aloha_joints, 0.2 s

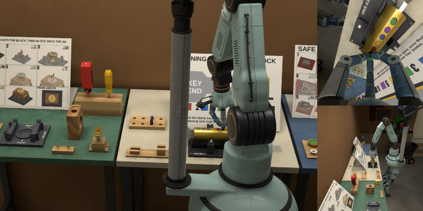R joints -13 18 135 -17 25 28, 329 50 103, 0 -11 -99, 100 1 0, 7, tips 0 -11 145, 11 6 145, -10 6 145. Torso joints 318. Base. Camera -1268 193 1163, 85 5 -53, 7 -100 1
[-0.226, 0.320, 2.358, -0.296, 0.431, 0.483, 0.05, 0.000, -0.011, 0.145, 0.011, 0.006, 0.145, -0.010, 0.006, 0.145, 0.318, 0.000, 0.000, 0.000]

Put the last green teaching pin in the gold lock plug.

[-0.226, 0.322, 2.359, -0.300, 0.428, 0.487, 0.00, 0.000, -0.002, 0.141, 0.000, 0.000, 0.139, 0.001, -0.001, 0.139, 0.318, 0.000, 0.000, 0.000]
